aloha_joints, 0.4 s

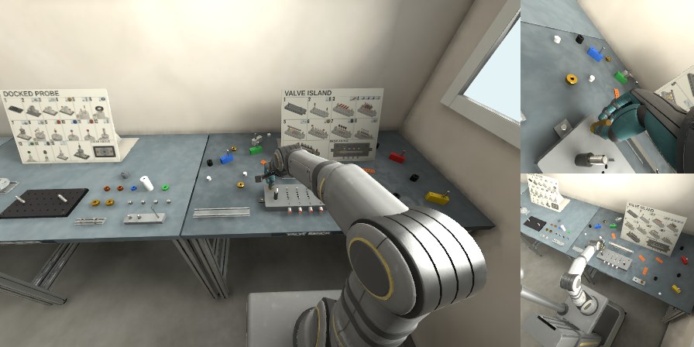R joints 15 1 28 115 -2 28 2, 481 107 62, -2 0 -100, 98 20 -2, 9, tips 13 26 105, 18 47 105, 3 49 105. Torso joints 425. Base. Camera 20 156 551, 72 -2 -69, -3 -100 0
[0.268, 0.020, 0.492, 2.008, -0.030, 0.487, 0.039, 0.11, 0.013, 0.026, 0.105, 0.018, 0.047, 0.105, 0.003, 0.049, 0.105, 0.425, 0.000, 0.000, 0.000]

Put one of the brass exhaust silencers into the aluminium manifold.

[0.043, 0.163, 0.512, 1.866, -0.801, 0.948, 1.480, 0.00, 0.012, 0.039, 0.101, 0.018, 0.044, 0.104, 0.003, 0.044, 0.103, 0.425, 0.000, 0.000, 0.000]
